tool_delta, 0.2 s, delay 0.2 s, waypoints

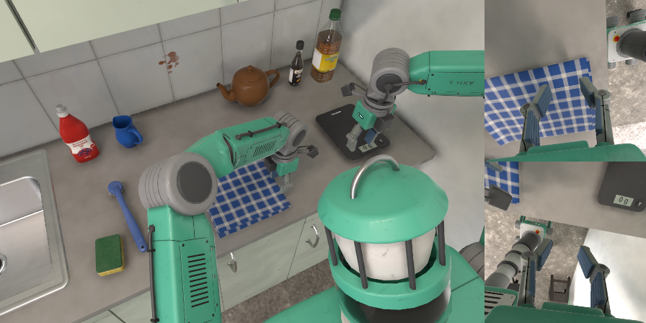R 298 654 557, 0 100 0, 91 0 41, 42. L 104 806 539, 0 100 0, 41 0 -91, 45. Base. Camera 884, 0 80 60, 100 0 0

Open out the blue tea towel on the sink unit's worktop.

R500500500500500500500 L499500500500501499500 B500499500
